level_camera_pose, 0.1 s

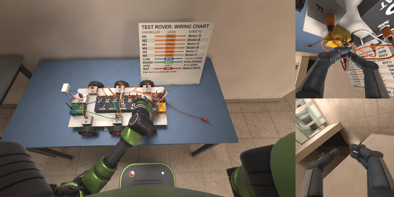R 857 438 32, 87 44 22, -50 78 38, 26, tips 0 -22 146, 12 21 147, -12 21 147. L 24 683 359, 43 75 51, -62 -17 76, 0, tips 0 10 143, 12 3 143, -12 -13 147. Base. Head -1 60. Camera 1647, 0 87 50, 100 0 0
R714610258587544522450578538026t500500500i500500500m500500500 L506671340543575551438483576000t500500500i500500500m500500500 B500500500 E500500

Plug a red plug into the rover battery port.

L502671337t500491496i500503498m500515494
